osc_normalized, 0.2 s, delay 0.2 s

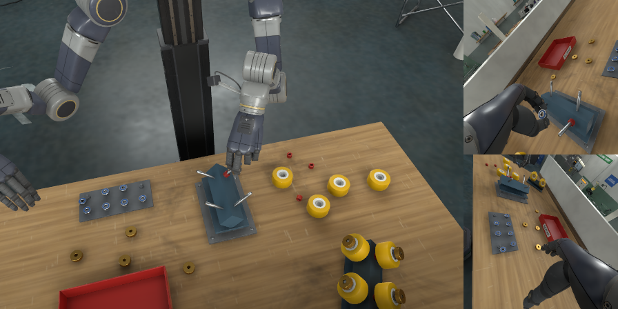R 389 -491 153, 0 1 -100, 71 70 0, 96, tips 15 -12 123, 21 106 124, 4 106 125, -13 107 122, -28 104 102. L 460 36 169, 1 -2 -100, -86 51 -2, 15, tips 16 -32 125, 23 -61 125, 6 -62 125, -10 -43 56, -22 -42 51. Base. Camera 1010 -122 870, -63 16 -76, 25 97 0

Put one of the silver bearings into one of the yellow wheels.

[0.000, 0.000, 0.000, 0.000, 0.000, 0.000, -1.00, 0.000, 0.000, 0.000, 0.000, 0.000, 0.000, 0.000, 0.000, 0.000, 0.000, 0.000, 0.000, 0.000, 0.000, 0.000, 0.084, 0.207, -0.025, -0.001, 0.006, 0.063, 1.00, 0.000, 0.000, 0.000, 0.000, 0.000, 0.000, 0.000, 0.000, 0.000, 0.000, 0.000, 0.000, 0.000, 0.000, 0.000, 0.000, 0.000, 0.000]
